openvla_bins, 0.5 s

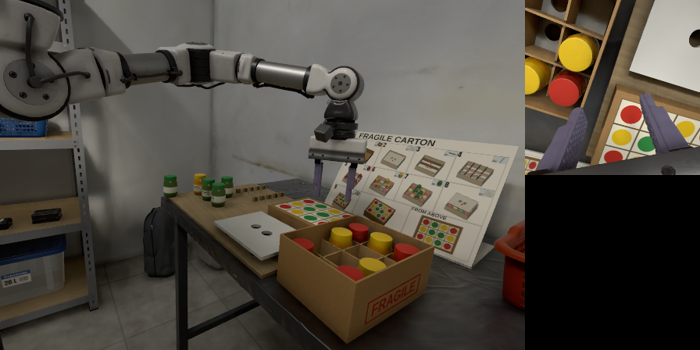R 153 39 575, -5 97 23, -92 -13 36, 55. Base. Camera 302, 6 -97 -22

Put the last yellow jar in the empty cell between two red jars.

64 110 190 128 128 128 126 128 128 128
